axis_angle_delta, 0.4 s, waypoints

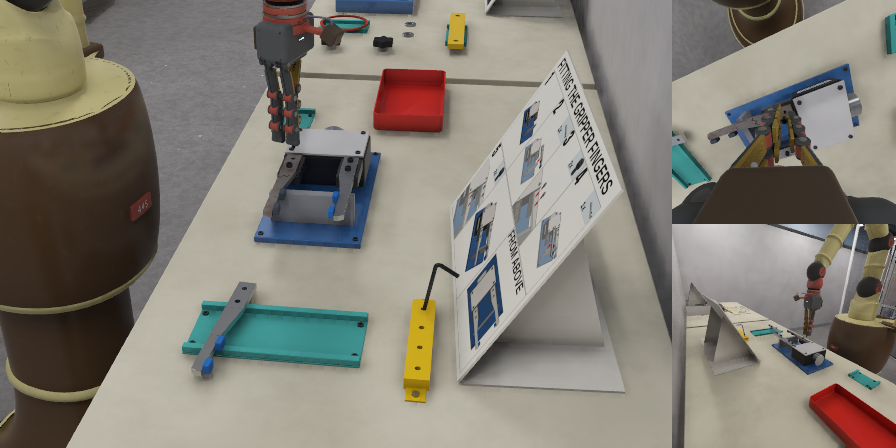R 447 69 118, 0 -1 -100, 10 99 -1, 9. Base. Camera 984 -1097 691, -32 80 -50, 93 36 -1

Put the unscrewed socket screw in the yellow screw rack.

position: 3.1 -4.2 3.0; rotation: 0.00 -0.01 -1.00 26.1; gripper: 0.7
base: 0.0 0.0 0.0
